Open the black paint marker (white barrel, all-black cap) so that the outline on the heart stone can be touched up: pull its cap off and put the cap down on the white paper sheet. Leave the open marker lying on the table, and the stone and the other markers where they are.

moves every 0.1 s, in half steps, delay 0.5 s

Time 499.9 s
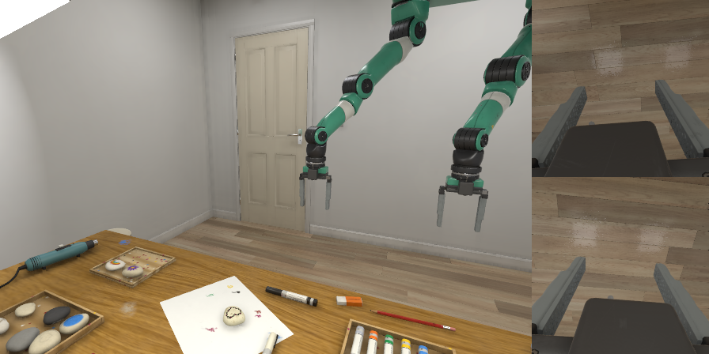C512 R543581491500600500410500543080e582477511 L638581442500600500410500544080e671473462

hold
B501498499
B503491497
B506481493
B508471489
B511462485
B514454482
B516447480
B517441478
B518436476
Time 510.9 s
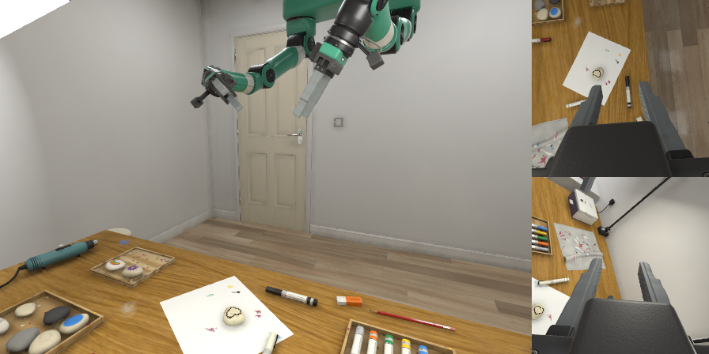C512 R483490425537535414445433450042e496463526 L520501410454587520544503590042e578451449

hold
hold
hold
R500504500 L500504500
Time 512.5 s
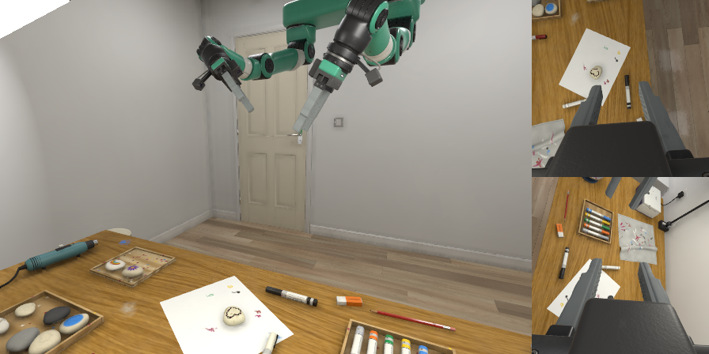C512 R489495433545563437462450422042e495457520 L520510410454587520544503590042e578458449

R500546500e500546500 L500546500e500544500
R500544500e499546499 L500544500e500544497
R500544500e499546499 L500544500e500546497
R500546500e499546499 L500546500e500546500
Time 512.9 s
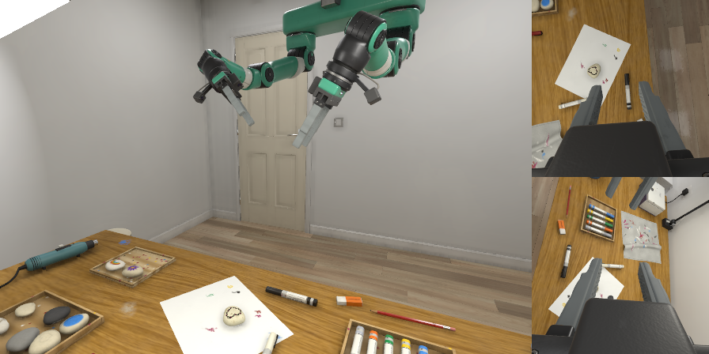C512 R489503433545563437462450422042e495465520 L520518410454587520544503590042e578465449

R500544500e500546500 L500544500e500546500
R500546500e500546500 L500546500e500546500
R500546500e500546500 L500546500e500546500
R500546500e500546500 L500546500e500546500
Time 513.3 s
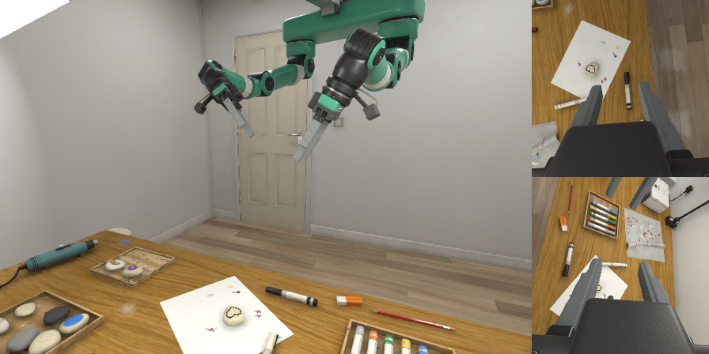C512 R489511433545563437462450422042e496472520 L520525410454587520544503590042e578473449

R500546500e500546500 L500546500e500546500
R500544500e500546500 L500546500e501546499
R500544500e499546499 L500544500e500544497
R500546500e499546499 L500546500e500546497
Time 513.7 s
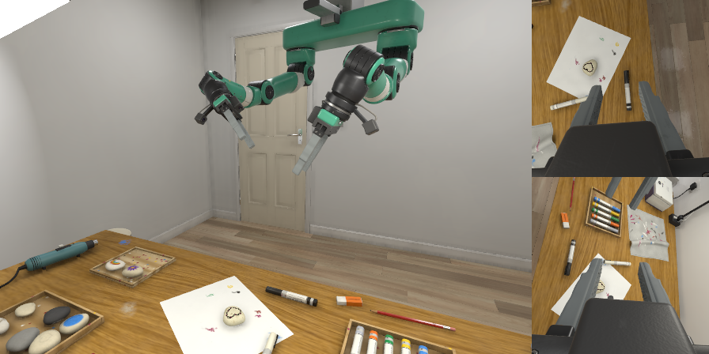C512 R489518433545563437462450422042e495480520 L520533410454587520544503590042e578480449

R500548500e500548500 L500548500e500548500
R500548500e500548500 L500548500e500548500
R500550500e500548500 L500550500e500548500
R500548500e500548500 L500546500e500546500
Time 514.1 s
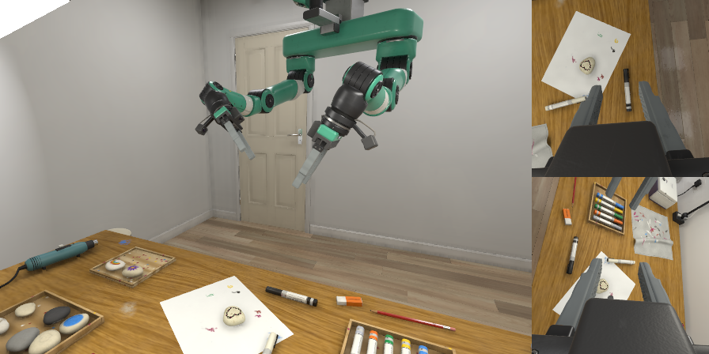C512 R489525433545563437462450422042e495487520 L520540410454587520544503590042e578488449

R500546500e500546500 L500544500e501546499
R500546500e500546500 L500546500e500546500
R500544500e499546499 L500546500e500546500
R500548500e499546499 L500548500e500546500
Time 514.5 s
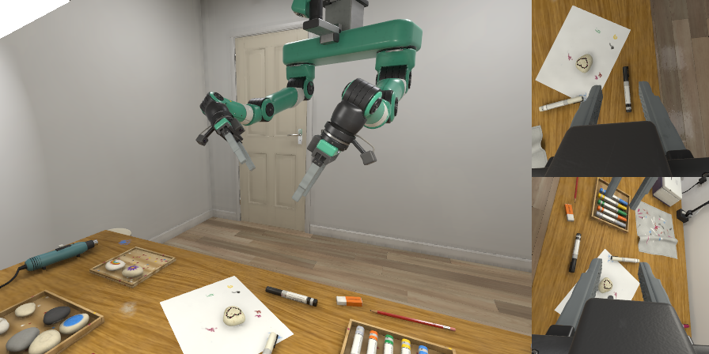C512 R489533433545563437462450422042e495495520 L520548410454587520544503590042e578495449

R500546500e499546499 L500546500e501546499
R500548500e500546500 L500546500e501546499
R500544500e500546500 L500544500e501544499
R500542500e500544500 L500542500e500544500
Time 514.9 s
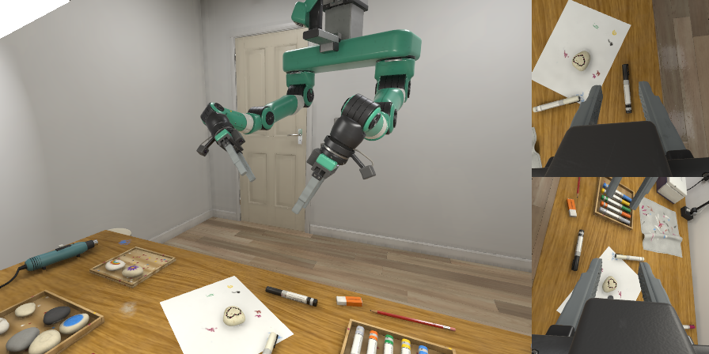C512 R489541433545563437462450422042e495503520 L520556410454587520544503590042e578503449

R500540500e499544499 L500542500e500544500
R500542500e499544499 L500544500e500544500
R500546500e499546499 L500546500e500544500
R500548500e500546500 L500546500e501546499
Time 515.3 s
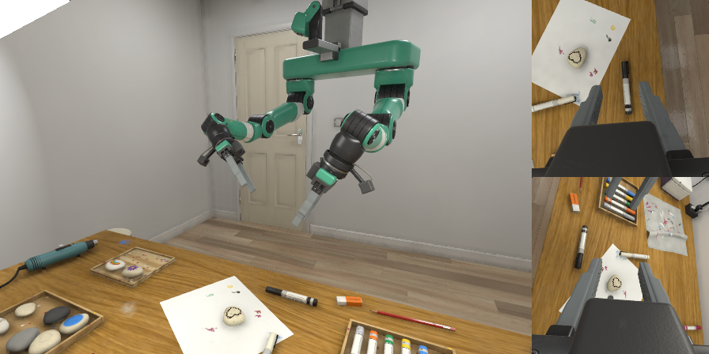C512 R489548433545563437462450422042e495510520 L520563410454587520544503590042e578511449

R500548500e500546500 L500546500e501546499
R500546500e500546500 L500546500e500546500
R500544500e500546500 L501544501e500544500
R500542500e500544500 L500544500e500542500
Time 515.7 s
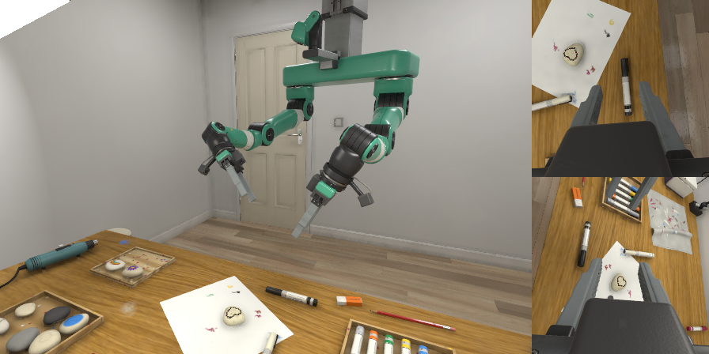C512 R489555433545563437462450422042e495517520 L520570410454587520544503590042e578518449

R500542500e499542499 L500542500e501542499
R500542500e499544499 L500544500e500544497
R500546500e499546499 L500544500e499546499
R500548500e500548500 L500546500e500546500
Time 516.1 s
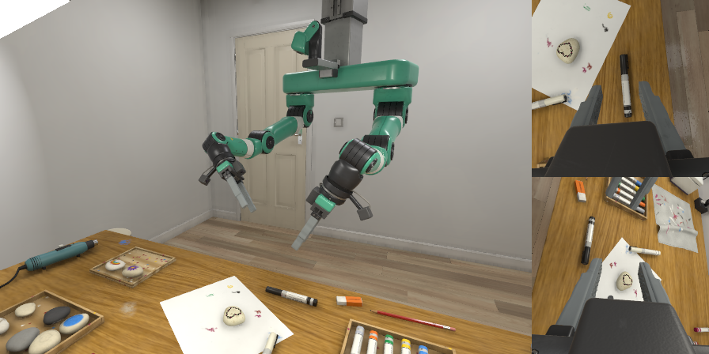C512 R489563433545563437462450422042e495525520 L520578410454587520544503590042e578525449

R500546500e500546500 L500546500e500546500
R500544500e500546500 L500544500e500544500
R500544500e499544499 L500544500e500544500
R500544500e499544499 L500544500e501544499
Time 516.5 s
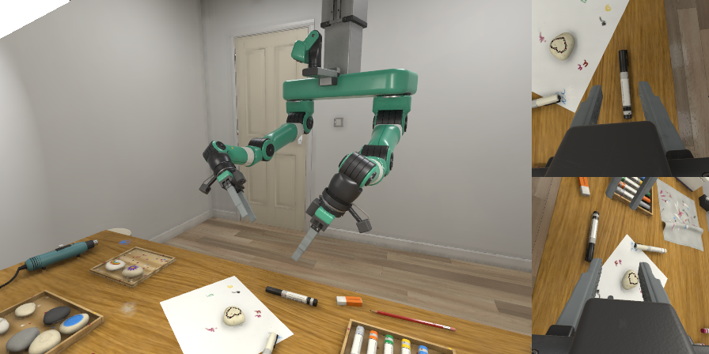C512 R489570433545563437462450422042e495532520 L520585410454587520544503590042e578532449

R500542500e499544499 L500542500e500544497
R500534500e499544499 L500536500e500544497
R500526500e499538499 L500526500e500536497
R500518500e499526499 L500518500e498526496
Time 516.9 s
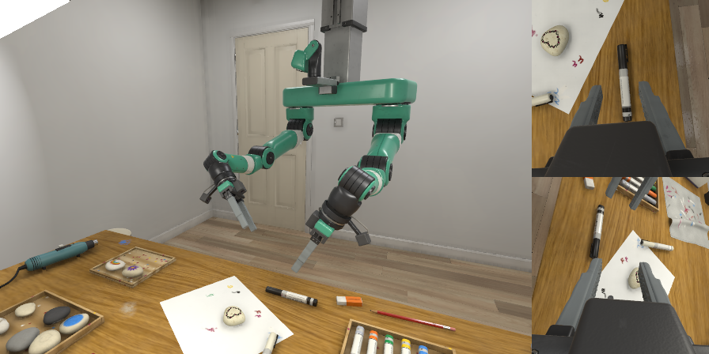C512 R489577433545563437462450422042e496540520 L520592410454587520544503590042e578540449

hold
hold
hold
hold
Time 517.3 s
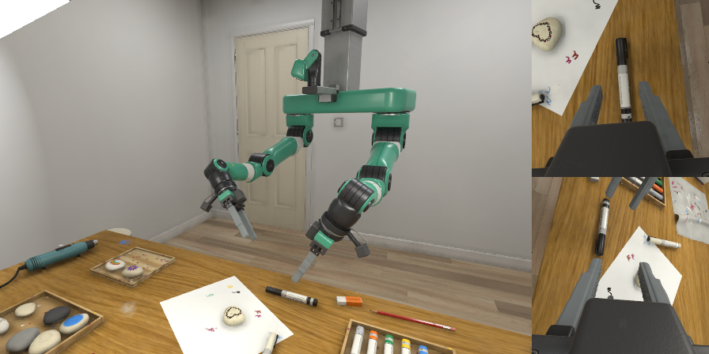C512 R489584433545563437462450422042e495547520 L520599410454587520544503590042e578547449

R500508500e500506500 L500506500e500506500
R500520500e500520500 L500520500e500518500
R500540500e500536500 L500540500e500534500
R500554500e500546500 L501556501e500546500
R500558500e500548500 L501558501e500548500
R500552500e500546500 L500550500e500546500
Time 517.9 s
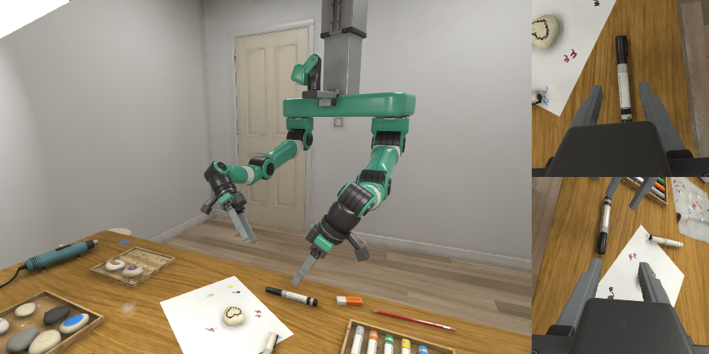C512 R489585433545563437462450422042e495550520 L520601410454587520544503590042e578550449

R500540500e500544500 L500538500e499544499
Re499536499 L500524500e500534497
Le501520496
hold
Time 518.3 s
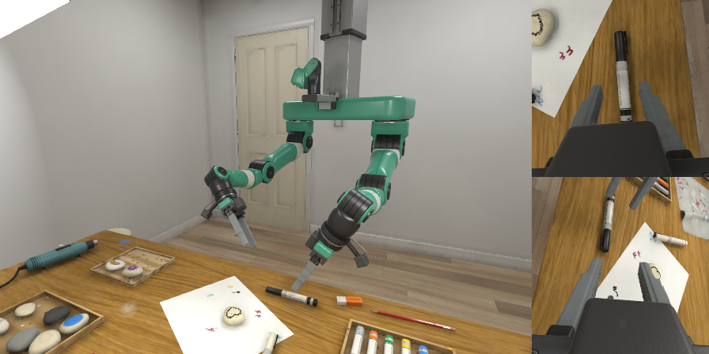C512 R489591433545563437462450422042e495554520 L520606410454587520544503590042e578555449

hold
R500502500
hold
hold
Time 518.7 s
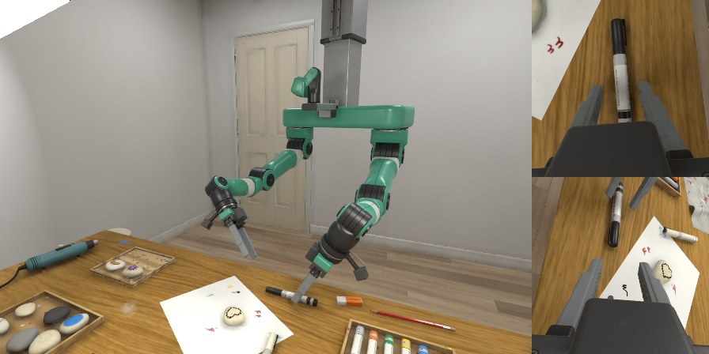C512 R489598433545563437462450422042e495562520 L520613410454587520544503590042e578562449

hold
L500502500
L501504501
L501506501
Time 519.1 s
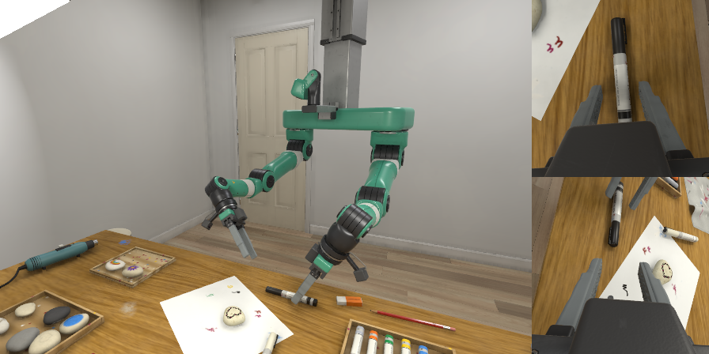C512 R489598433545563437462450422042e495562520 L520613410454587520544503590042e578563449

L501506501
L500506503
L499506501
L499506501
hold
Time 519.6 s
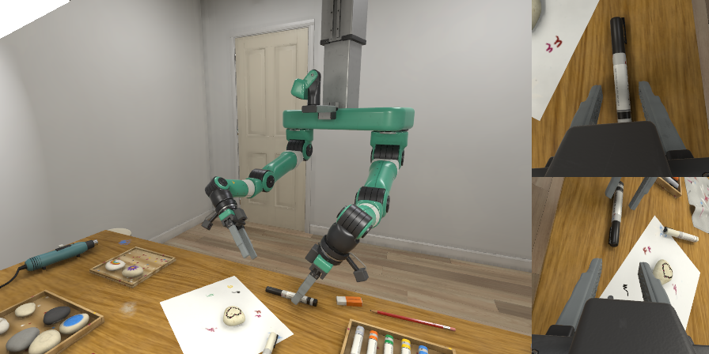C512 R489598433545563437462450422042e495562520 L520613410454587520544503590042e578563449

L500504500
L500504500
hold
L500504500
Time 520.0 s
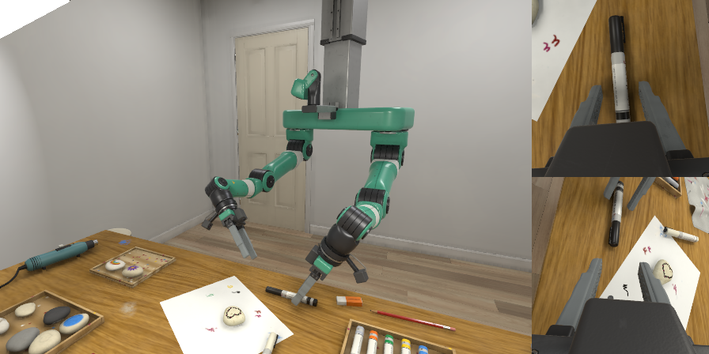C512 R489598433545563437462450422042e495562520 L520614411454587520544503590042e578564450

hold
L500504500
hold
L500504500
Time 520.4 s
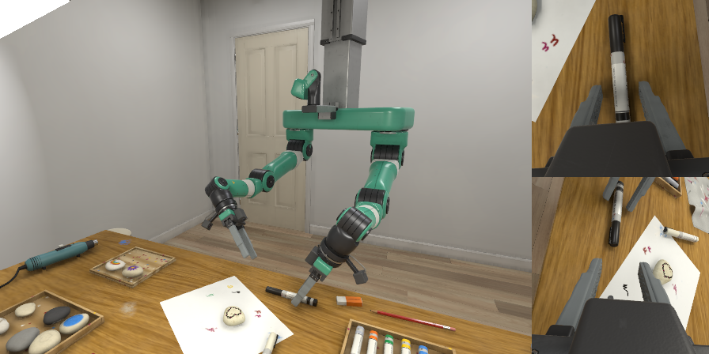C512 R489598433545563437462450422042e495562520 L520615411454587520544503590042e578564450

hold
L500504500
L500500500
hold
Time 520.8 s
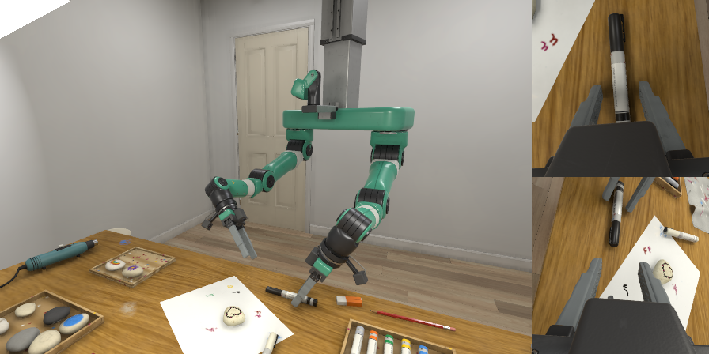C512 R489598433545563437462450422042e495562520 L520616411454587520544503590042e578565450

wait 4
L501500499500502500460
L501500499500502500460
L501500499500500500463
hold
hold
hold
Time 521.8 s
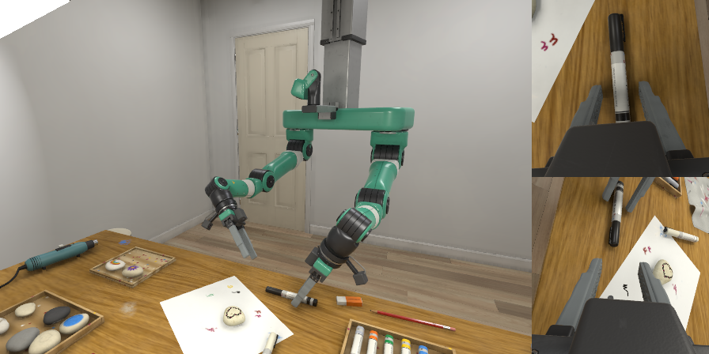C512 R489598433545563437462450422042e495562520 L520616411454587520544503590042e578564450

hold
hold
hold
hold
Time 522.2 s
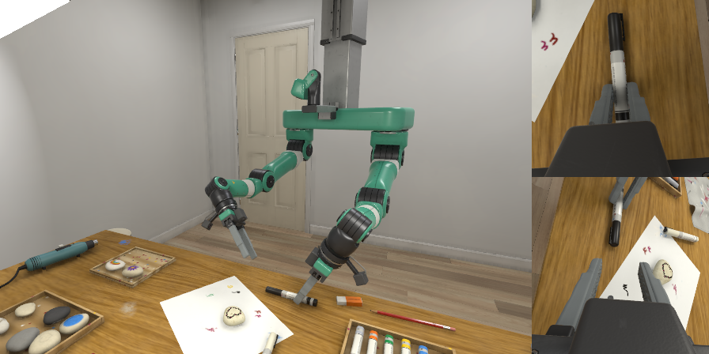C512 R489598433545563437462450422042e495562520 L520616411454587520544503590015e578564450

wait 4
L500498500
R503500500 L500494500
R503502500501502499500 L501490501
R506504500504504498500 L501486501
R507506498 L501484501497502503500
R511508497504504498500 L501480501494504503500
R514508497504506496500 L502478504492504506500
R515508498506506497500 L502474504488506508500
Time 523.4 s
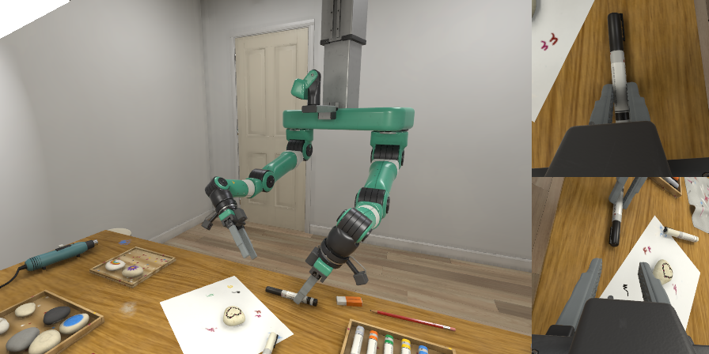C512 R489598433545563437462450422042e495562520 L520615411454587520544503590015e578564450

R517510499507508496500 L502474507486506509500
R517510499506506497500 L503474508482508511500
R515510498507508496500 L506476511482508511500
R515510498506506497500 L506478514481508512500
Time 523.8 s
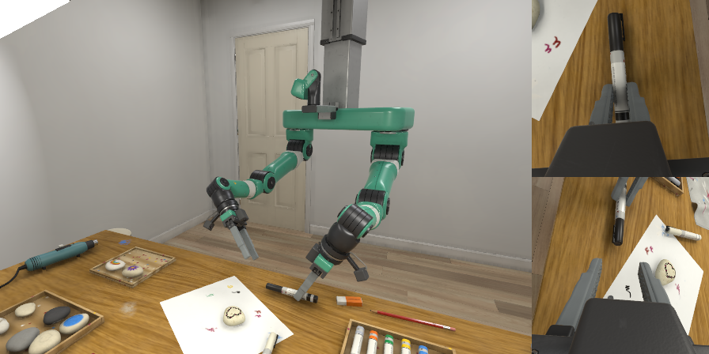C512 R490599433545564438461452422042e496564520 L520613411454587519545504589015e579566450

R515510498507506496500 L506480514481508512500
R515510498506506497500 L505484513481508512500
R513510498506506497500 L506488511482508511500
R513510498506506497500 L505490510483508509500
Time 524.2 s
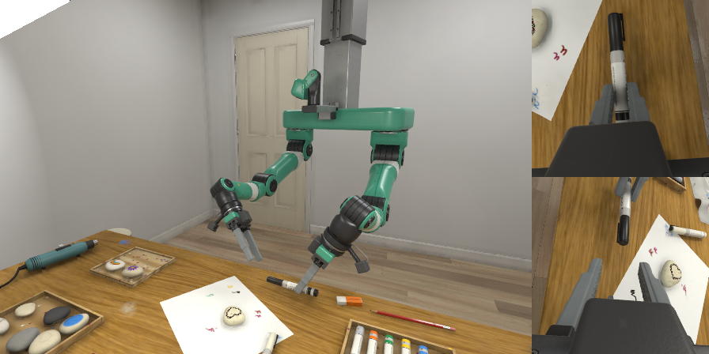C512 R493600432544565438456455422042e498567520 L521608412450586514547513587015e580572452

R511508500 L503494508486508509500
R510506498503504497500 L503496508488506508500
R507504498501504499500 L502500507490504507500
L502500504493502504500
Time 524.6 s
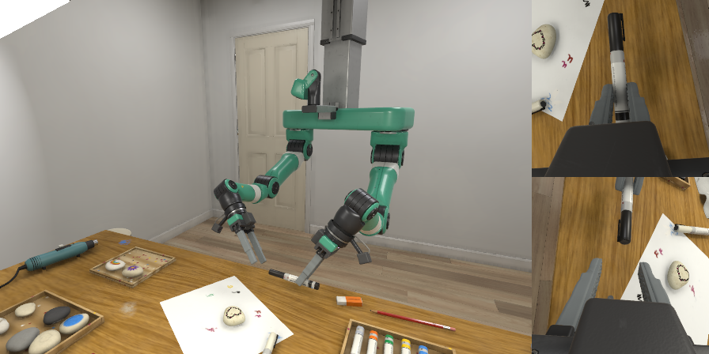C512 R495602432543567439453459422042e500569520 L522605414445583506549527583015e582579456

R503502500501502499500
hold
hold
hold
